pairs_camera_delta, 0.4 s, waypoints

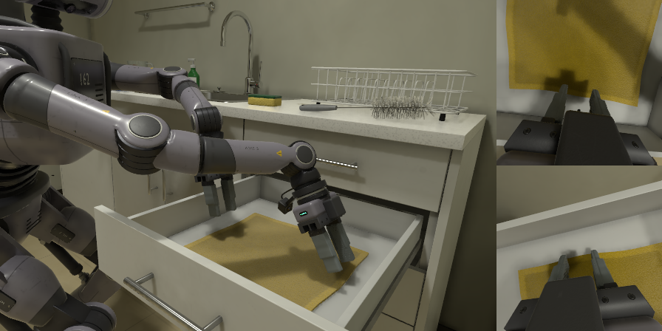R 173 179 623, 37 92 -13, -66 16 -73, 43. L -60 101 779, 17 98 7, -65 17 -74, 43. Camera 998, 5 -96 -26

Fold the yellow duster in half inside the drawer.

R: position x=-24 y=+29 z=-9 rotation rx=+1.0 ry=+0.0 rz=-0.3 | L: position x=-2 y=+30 z=+5 rotation rx=-5.1 ry=+1.8 rz=-5.8
